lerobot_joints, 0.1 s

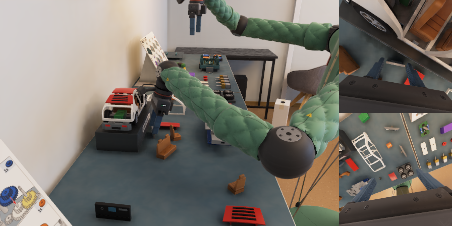R joints 92 27 -65 99 -84 115 -106, 739 -35 1187, 0 0 -100, 0 -100 0, 110. L joints 59 60 -58 109 63 -95 72, 777 410 887, 23 13 -97, 50 -86 0, 60. Torso joints 606. Camera 418 1312 1336, 29 -88 -38, -95 -32 1
{"right_j1.pos": 91.5, "right_j2.pos": 27.1, "right_j3.pos": -64.6, "right_j4.pos": 99.4, "right_j5.pos": -84.4, "right_j6.pos": 115.4, "right_j7.pos": -106.2, "right_grip.pos": 100, "left_j1.pos": 59.4, "left_j2.pos": 59.8, "left_j3.pos": -57.5, "left_j4.pos": 108.8, "left_j5.pos": 62.5, "left_j6.pos": -94.8, "left_j7.pos": 71.8, "left_grip.pos": 54, "t1.pos": 605.6}

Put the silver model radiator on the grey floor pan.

{"right_j1.pos": 91.5, "right_j2.pos": 27.1, "right_j3.pos": -64.6, "right_j4.pos": 99.4, "right_j5.pos": -84.4, "right_j6.pos": 115.4, "right_j7.pos": -106.2, "right_grip.pos": 100, "left_j1.pos": 58.9, "left_j2.pos": 59.8, "left_j3.pos": -57.6, "left_j4.pos": 108.4, "left_j5.pos": 62.2, "left_j6.pos": -94.3, "left_j7.pos": 71.7, "left_grip.pos": 59, "t1.pos": 605.6}
